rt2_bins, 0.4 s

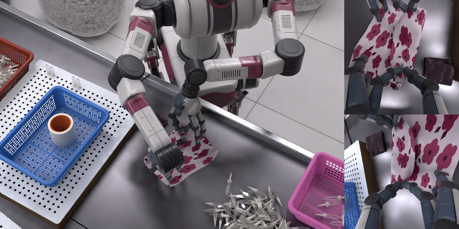R 697 -325 56, -51 -5 -86, 68 58 -44, 0, tips 0 -10 144, 23 78 145, 0 7 147, -23 78 145. L 590 -221 51, 28 -27 -92, -68 -73 1, 0, tips 0 12 145, 23 -80 144, 0 -6 146, -23 -80 144. Camera 1616 -486 1647, -56 13 -82, 23 97 0

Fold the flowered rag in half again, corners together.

0 128 128 128 128 128 128 255 128 128 128 128 128 128 128 128 128 128 128 128 127 127 113 140 116 123 255 128 128 128 128 127 128 128 127 129 128 127 128
